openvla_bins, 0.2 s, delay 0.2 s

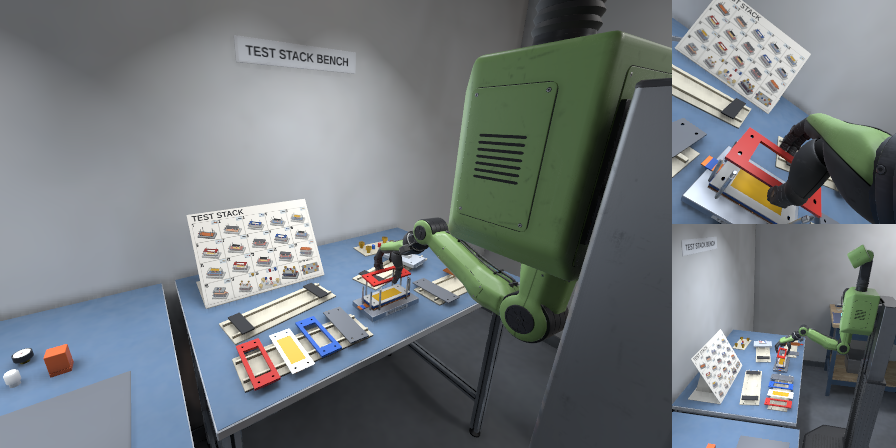R 157 152 940, -9 90 44, -53 -42 74, 53, tips 15 13 124, 23 81 125, 6 81 125, -10 43 56. Base. Camera 559, 1 -95 -32

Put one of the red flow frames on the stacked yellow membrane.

130 130 127 127 128 127 102 128 128 128 128 128 128 128 128 128 128 128 128 128 128 128
